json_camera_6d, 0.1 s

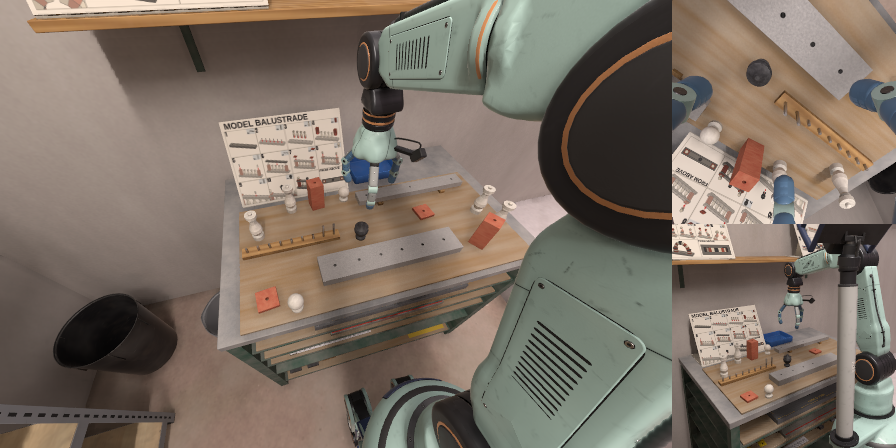R 79 -90 552, 1 65 76, -90 34 -28, 103, tips 0 -62 147, 50 29 147, -50 29 147. Base. Head -14 50. Camera 646, 0 -64 -77
{"arm": {"position": [0.079, -0.090, 0.552], "rotation": [0.441, 0.682, -0.583, -0.897, 0.342, -0.279], "gripper": 0.103, "thumb": [0.000, -0.062, 0.147], "index": [0.050, 0.029, 0.147], "middle": [-0.050, 0.029, 0.147]}, "base": [0.000, 0.000, 0.000], "head": [-0.244, 0.872]}

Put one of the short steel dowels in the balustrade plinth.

{"arm": {"position": [0.034, -0.080, 0.569], "rotation": [0.512, 0.658, -0.552, -0.859, 0.392, -0.329], "gripper": 0.087, "thumb": [0.000, -0.055, 0.147], "index": [0.042, 0.024, 0.147], "middle": [-0.041, 0.024, 0.147]}, "base": [0.000, 0.000, 0.000], "head": [-0.244, 0.873]}
